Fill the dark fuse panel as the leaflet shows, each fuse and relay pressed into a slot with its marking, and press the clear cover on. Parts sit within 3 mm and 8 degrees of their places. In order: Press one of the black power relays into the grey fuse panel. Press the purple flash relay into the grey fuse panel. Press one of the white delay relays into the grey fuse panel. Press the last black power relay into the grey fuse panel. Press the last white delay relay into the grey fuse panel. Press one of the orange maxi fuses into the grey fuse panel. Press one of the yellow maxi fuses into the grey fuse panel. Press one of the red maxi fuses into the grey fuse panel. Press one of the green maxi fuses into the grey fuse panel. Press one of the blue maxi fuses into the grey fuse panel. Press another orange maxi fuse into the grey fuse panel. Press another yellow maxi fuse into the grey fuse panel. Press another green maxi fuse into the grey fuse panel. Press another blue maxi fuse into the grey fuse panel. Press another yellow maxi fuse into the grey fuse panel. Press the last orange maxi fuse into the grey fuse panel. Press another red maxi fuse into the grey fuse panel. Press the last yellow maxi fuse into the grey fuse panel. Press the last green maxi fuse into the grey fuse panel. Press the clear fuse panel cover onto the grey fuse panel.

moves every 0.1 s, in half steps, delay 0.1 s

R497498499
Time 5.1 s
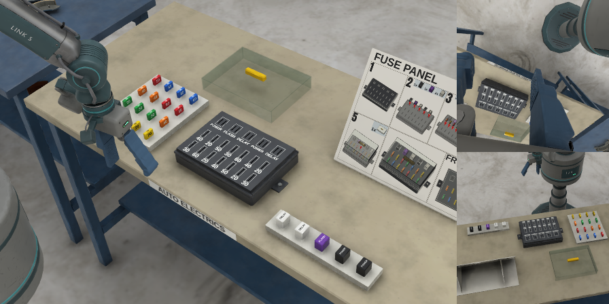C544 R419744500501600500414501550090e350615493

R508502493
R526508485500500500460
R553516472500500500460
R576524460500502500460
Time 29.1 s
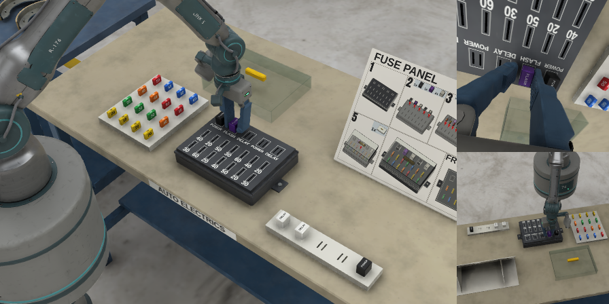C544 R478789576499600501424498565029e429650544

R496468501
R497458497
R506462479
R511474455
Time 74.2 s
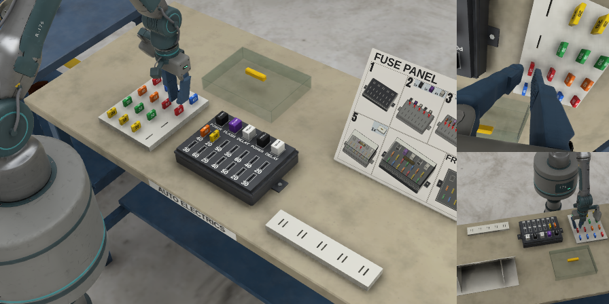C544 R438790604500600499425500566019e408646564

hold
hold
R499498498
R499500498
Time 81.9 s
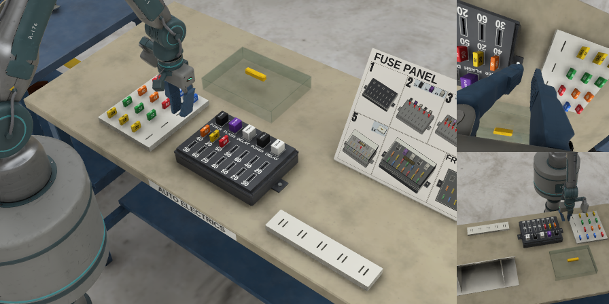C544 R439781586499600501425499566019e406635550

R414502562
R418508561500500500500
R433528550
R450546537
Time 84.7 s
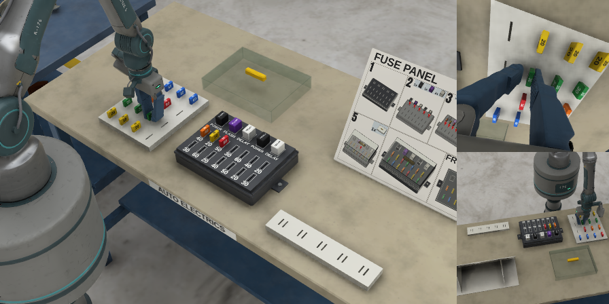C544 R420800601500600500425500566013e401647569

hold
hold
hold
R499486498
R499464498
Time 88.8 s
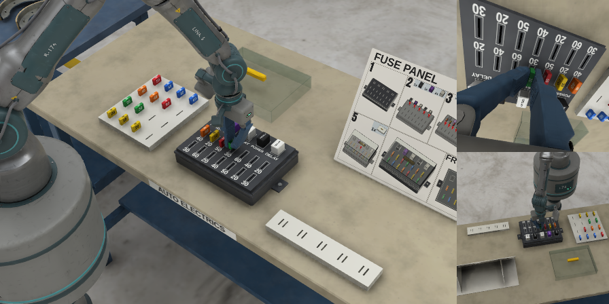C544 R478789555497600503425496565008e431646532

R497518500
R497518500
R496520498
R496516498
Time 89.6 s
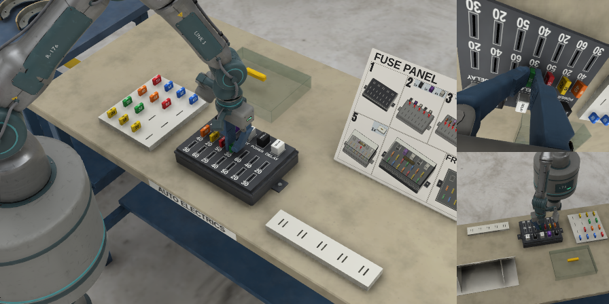C544 R478791555497600503424496565007e432647533

hold
hold
R496494498500500500514
R496494498500500500508
R496496498
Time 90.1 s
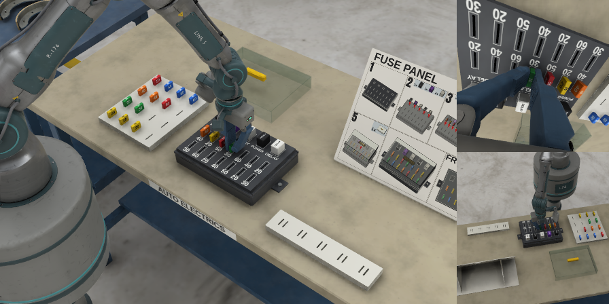C544 R478791555498600503424496565009e432647533

hold
R499494499
R497486500
R496474501
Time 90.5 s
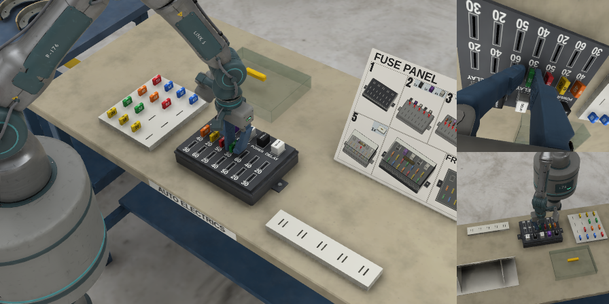C544 R478790555497600503424496565016e431646533

R496462501
R492456510
R484462528
R472474552
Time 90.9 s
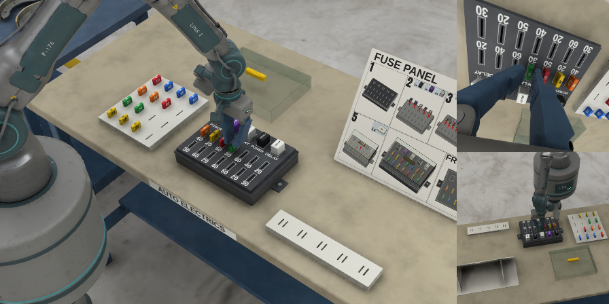C544 R477783557498600503425496565016e427642532

R460488577
R453494591500500500503
R450496597499500499500
R451498595
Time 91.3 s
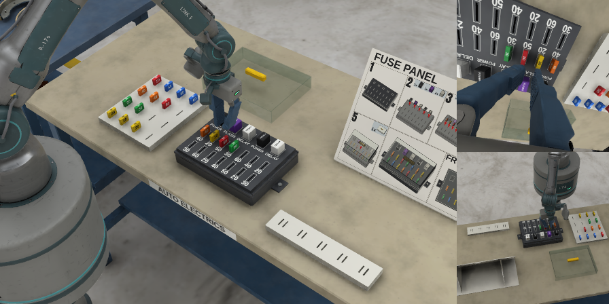C544 R469781573498600502425497566016e421641542

R451498595499500499500
R449498593
R450498595500500497500
R450500595
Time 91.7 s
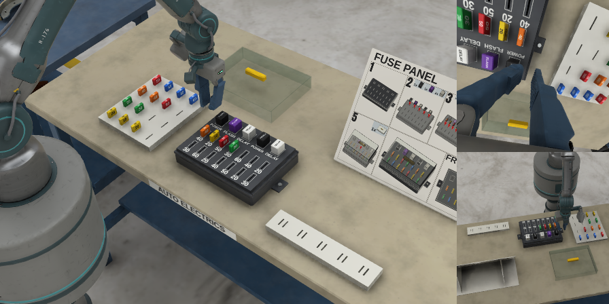C544 R459781593499600500425499566019e415643554

R451502596500498497500
R456516583
R464536565
R477546541
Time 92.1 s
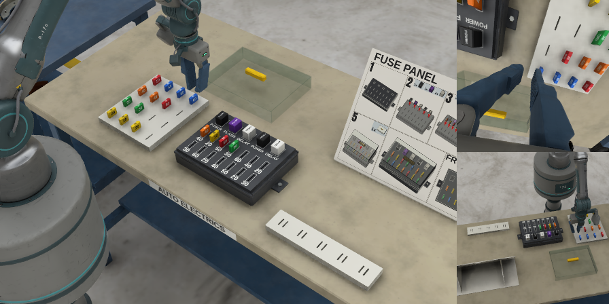C544 R450784612500600500424501565019e410649564

R488540520
R497526505
R499510498
hold
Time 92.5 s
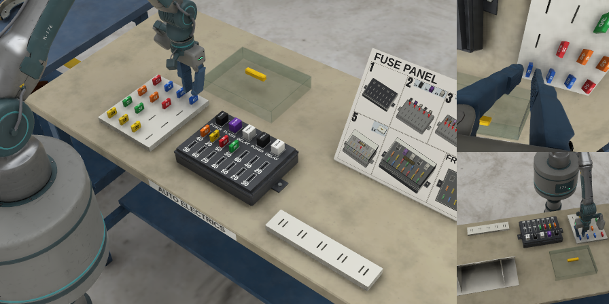C544 R448792616500600500424500565019e411653568

hold
hold
hold
R499508498
R500520497
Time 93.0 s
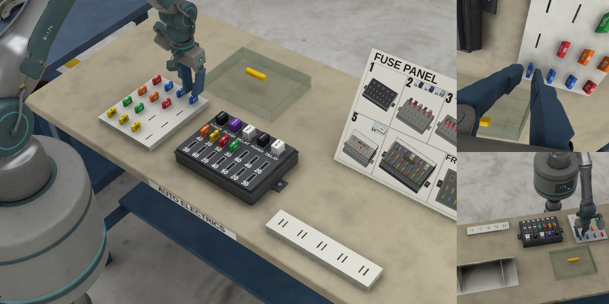C544 R448792616500600500424500565019e411654568

R500528497
R500530497
R500524497
R500516497
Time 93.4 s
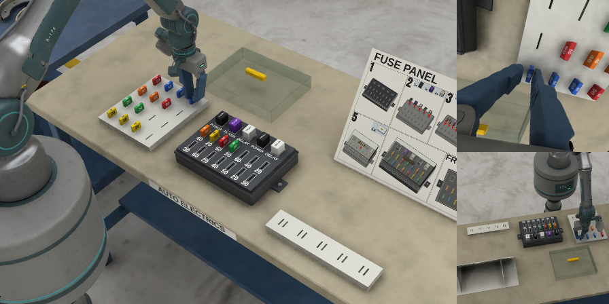C544 R448798616500600500424500565019e413658570

R500506497
hold
hold
R499498498500500500481
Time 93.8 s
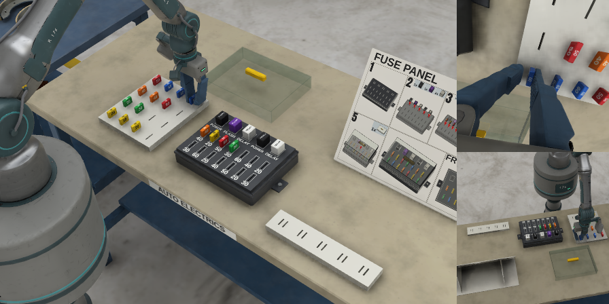C544 R449799615500600500424500565019e414659570

hold
hold
hold
hold
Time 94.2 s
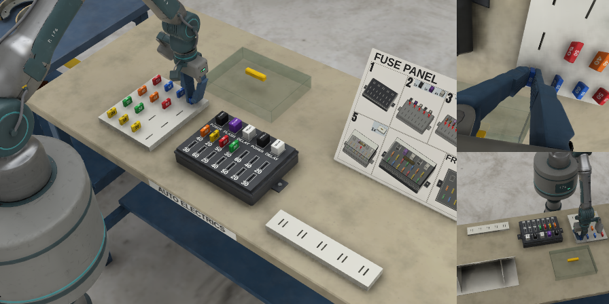C544 R449800615500600500424500565008e414659570

hold
R497494497
R497478497
R499456498
R502428493
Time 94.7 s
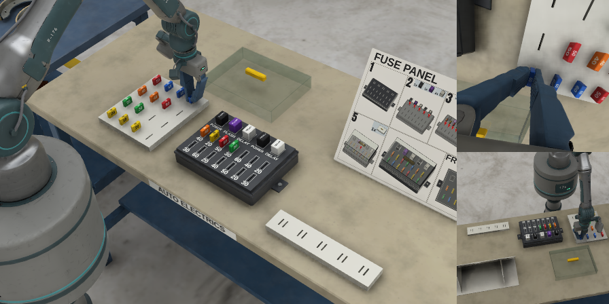C544 R449795615500600500424500565008e413656569

R508414482
R520418456
R533438435
R543464418500500503500
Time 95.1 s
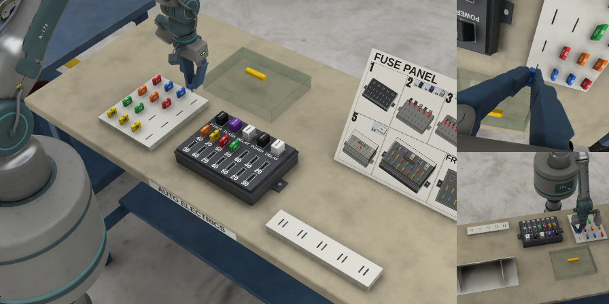C544 R453780607500600501424500565008e411645559

R547484410
R548496406501500502500
R549496407
R546498407501502502500
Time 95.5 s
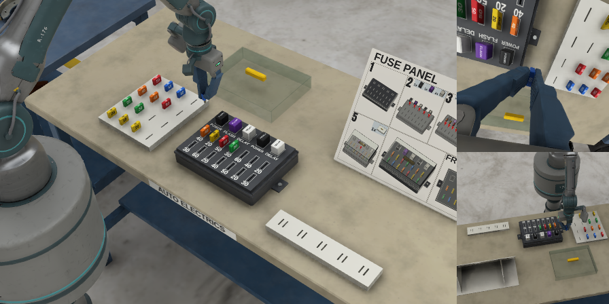C544 R463778588499600502424498565008e417641548

R546498406
R548498406
R548496407500500500500
R546496407
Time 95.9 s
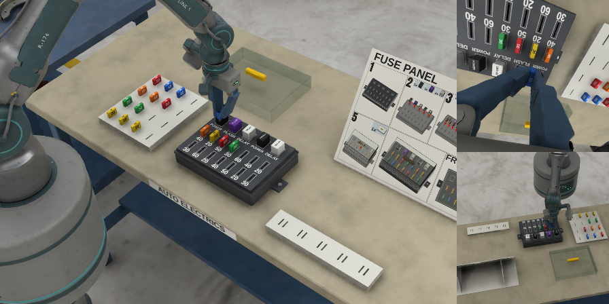C544 R474778569498600503425496565008e423641537

R547498409499500501500
R542508418
R533520432
R519528458
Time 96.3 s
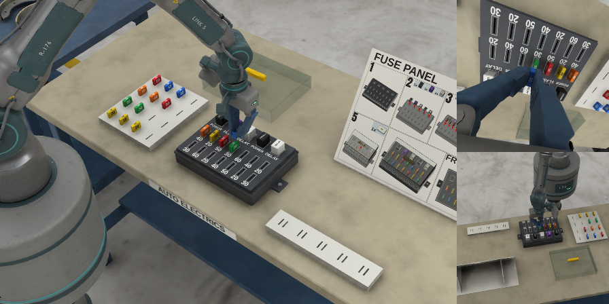C544 R483780552496600503425495565008e429643529

R506526480
R500514494
hold
R497498500501500499500
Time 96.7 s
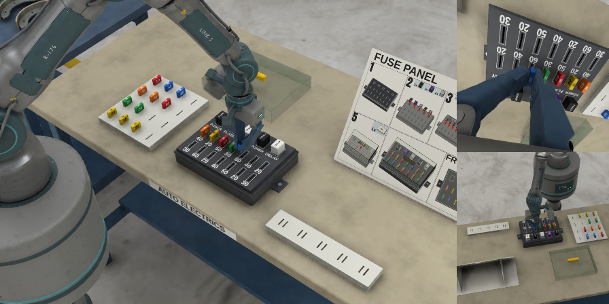C544 R484784550497600502425496566008e432645528

hold
hold
R497504500499500499500
R497512500497500497500
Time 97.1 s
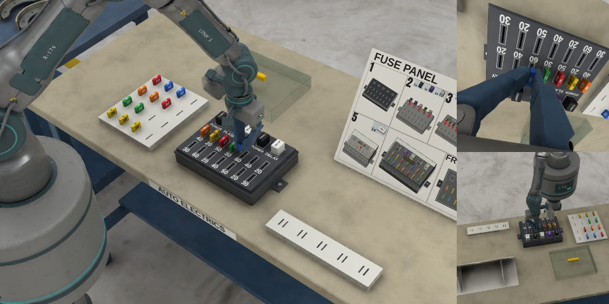C544 R485785550498600503425496565008e432645528

R497516500
R499514499
R499512499
R497514500
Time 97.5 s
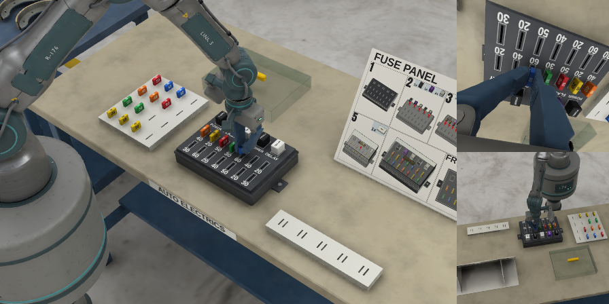C544 R485788550498600502424498565008e434647529

R497516500
R499518499
R499520499
R497522500
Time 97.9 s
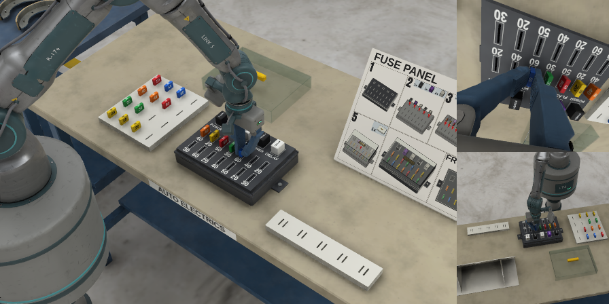C544 R485791550499600502425498566007e435649530

hold
hold
R496506498
R496496498
hold
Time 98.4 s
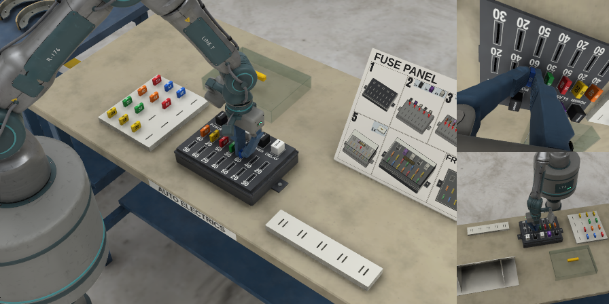C544 R485791550499600502424498566007e435649530

hold
R496496498500500500515
R497496500500500500508
hold
hold
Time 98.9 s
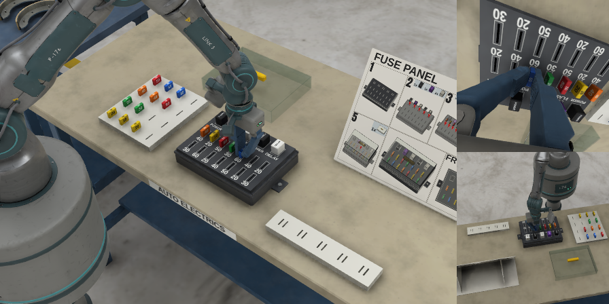C544 R485791550498600502425498566015e435649530

R499496499
R499490499
R497480500
R496466501
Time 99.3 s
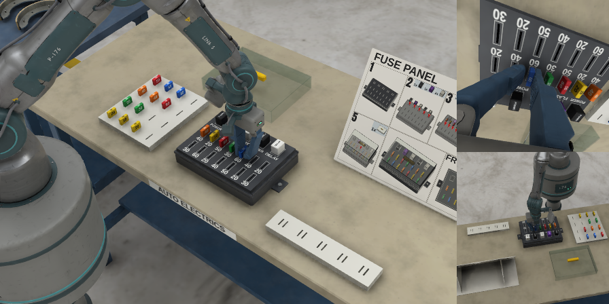C544 R485790550498600502424498566016e434648529

R494456503
R481458515
R464468535
R443482559
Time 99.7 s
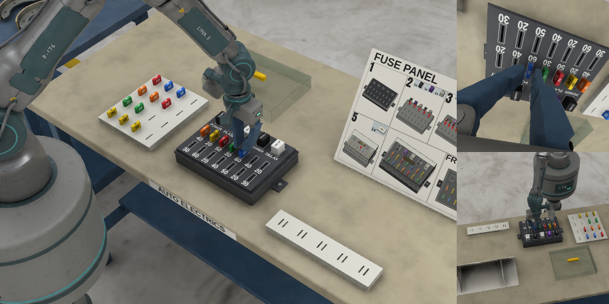C544 R482783552499600502425498566016e429642530

R431492575
R423496582
R422496583500500500503
R420496582
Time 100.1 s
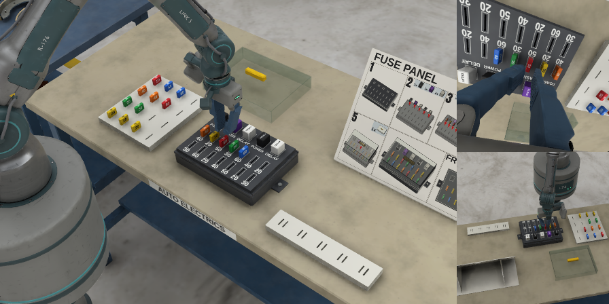C544 R468781568499600501425498566016e420639540

R420498582500500500500
R421498583
R421498583500500500500
R421496583
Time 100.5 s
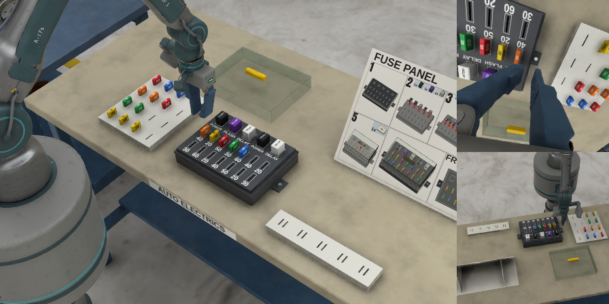C544 R452781585499600500425499566019e412639550

R422496584502498499500
R422498584
R423498582500500500500
R423500582
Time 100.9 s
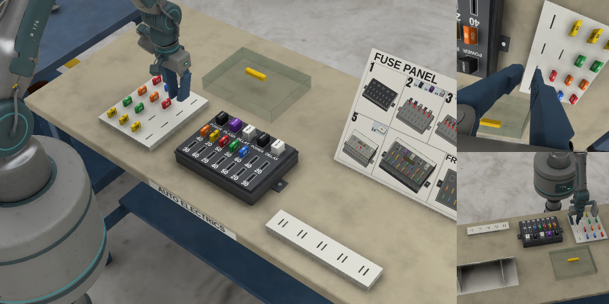C544 R436781603500600500424500565019e402639560

R424506581
R435526566
R454542550
R474548528
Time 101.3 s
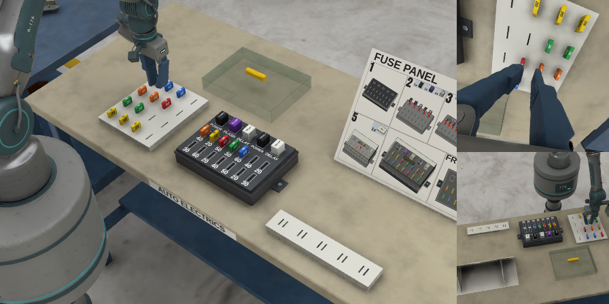C544 R422785618500600499424501566019e395645570

R488538510
R497520500
hold
R500498497502500499500
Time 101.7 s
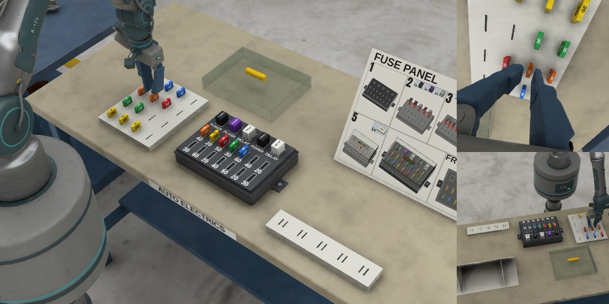C544 R419792621500600500424500565019e396648573

hold
hold
hold
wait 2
R500498497
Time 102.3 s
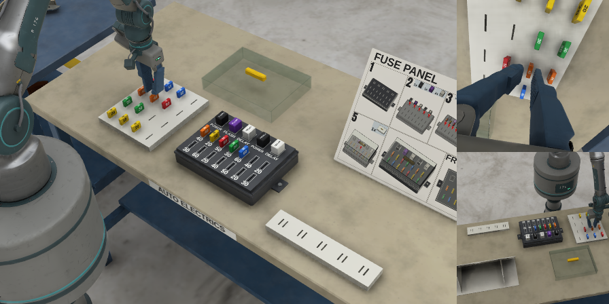C544 R419792620500600500424500565019e396648573

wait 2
R500496497
hold
R500502497
R499512498
R500524500
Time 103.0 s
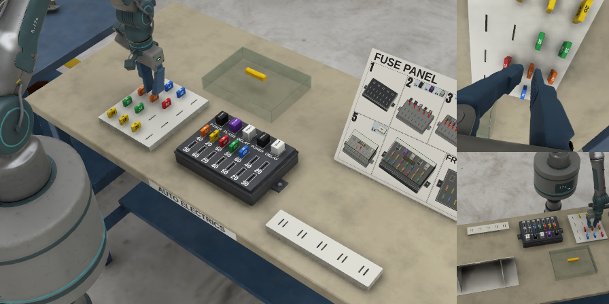C544 R420793620500600500424500565019e396649574

R499530498
R500528497
R502520496
R502510496
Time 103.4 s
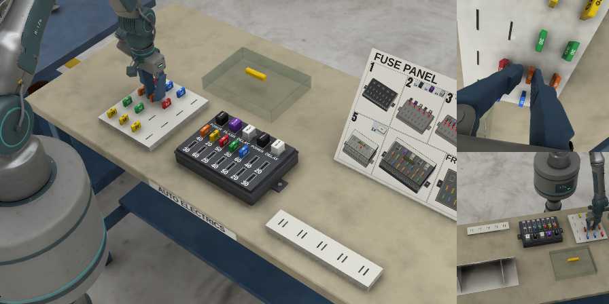C544 R420799620500600500424500565019e398653576

R500502497
hold
R499498498500500500481
hold
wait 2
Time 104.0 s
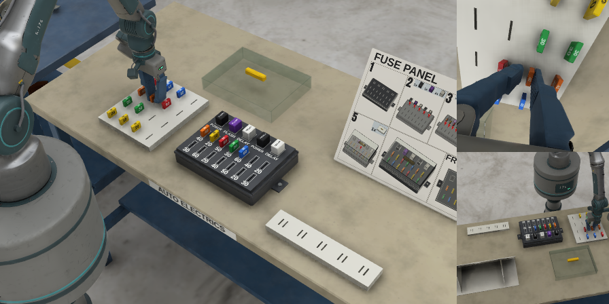C544 R420800620500600500424500565008e398654577

hold
hold
R500486497
R500466497
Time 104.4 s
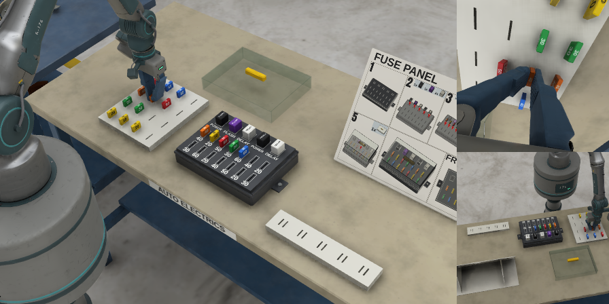C544 R420799620500600500424500565008e398653576

R505438493
R511414485
R526412469
R547430447
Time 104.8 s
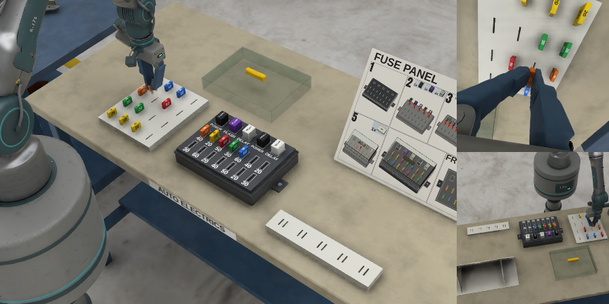C544 R422784617501600501424500565008e396643568

R563456430
R571478420500500503500
R574492418
R574498417500500500500
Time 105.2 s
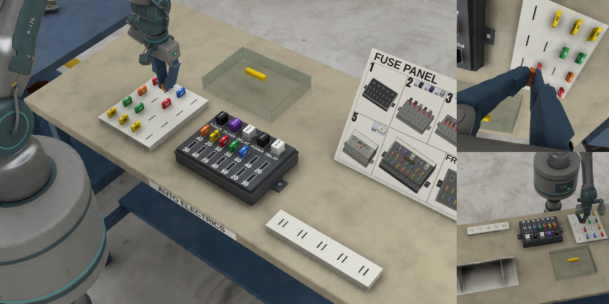C544 R437778602499600501424498565008e403638557

R574498417500500500500
R573498417500500500500
R573498417500500500500
R573498417500500500500
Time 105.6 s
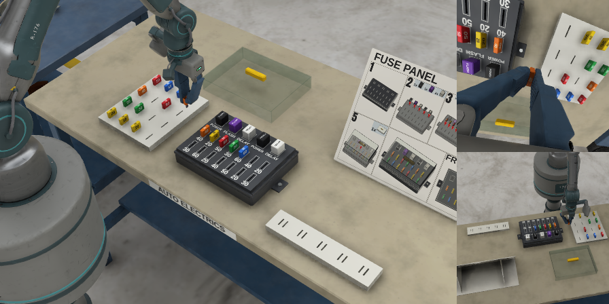C544 R453778585498600502424497565008e412637547

R573498416
R574498418500500500500
R572498419
R572498419500502500500
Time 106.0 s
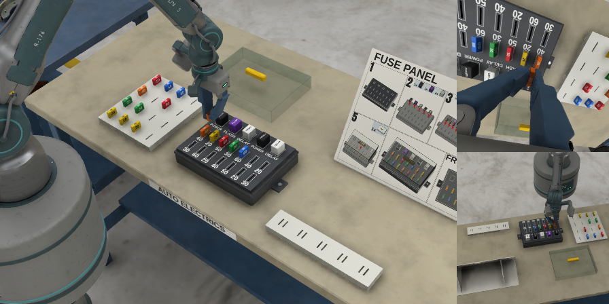C544 R469778568497600503424496565008e421638537

R572498419
R573498417500500500500
R570504422
R562512429
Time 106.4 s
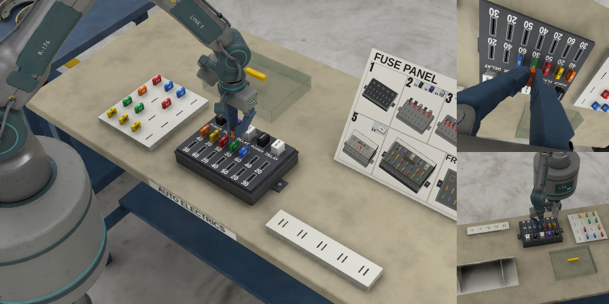C544 R484779551496600504424495565008e429642527

R545522448
R522528471
R507524490
hold
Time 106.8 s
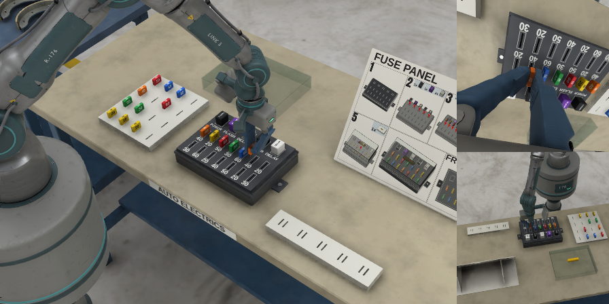C544 R491784544497600503424495565008e435647524

R497500500
hold
hold
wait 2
R496496501
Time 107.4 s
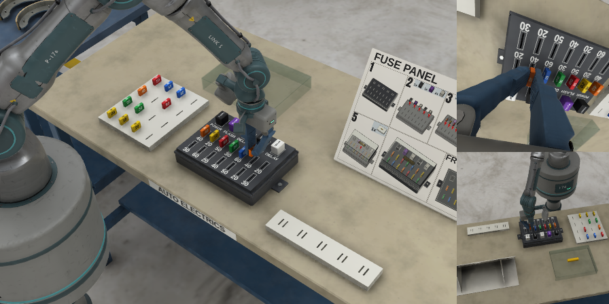C544 R491784544497600503424496565008e435647524

hold
hold
hold
R497506500
R497514500
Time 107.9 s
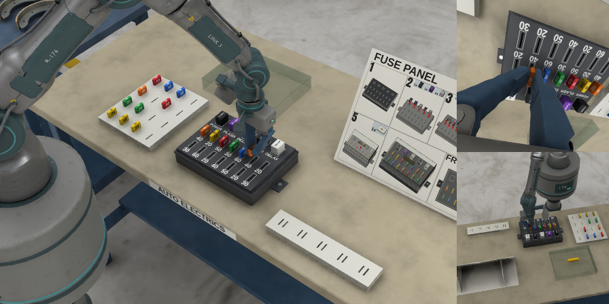C544 R491784544497600503424496565008e435647525

R497516500
R497512500
R497512500
R497514500
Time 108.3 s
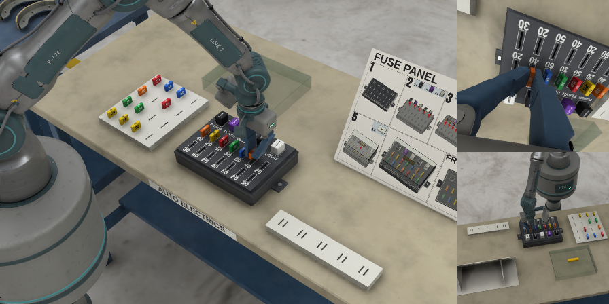C544 R491788545497600503424496565008e437649525

R497516500
R496518498
R496520498
R496522498
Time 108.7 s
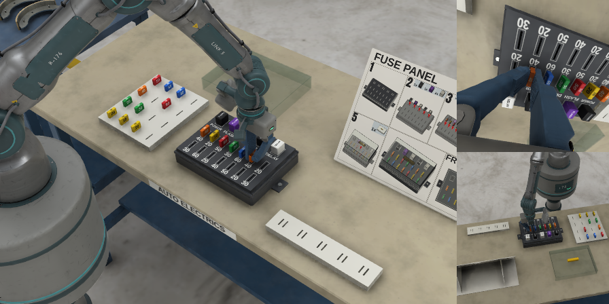C544 R491790545497600503424496565007e438651526

hold
hold
R496506498
R496498498
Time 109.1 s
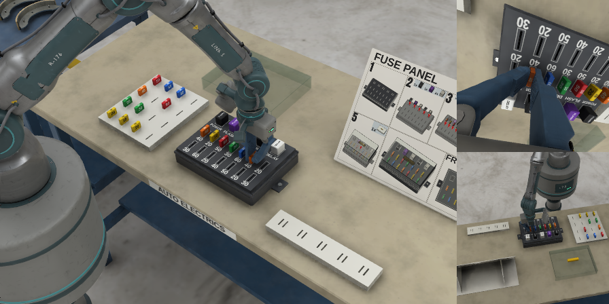C544 R491791545497600503424496565007e438651526

R496496498
hold
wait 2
R496496498500500500514
R496496498500500500508
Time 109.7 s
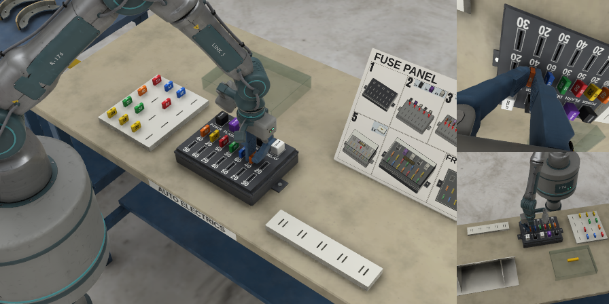C544 R491791545497600503424496565007e438651526

hold
hold
hold
R499490501
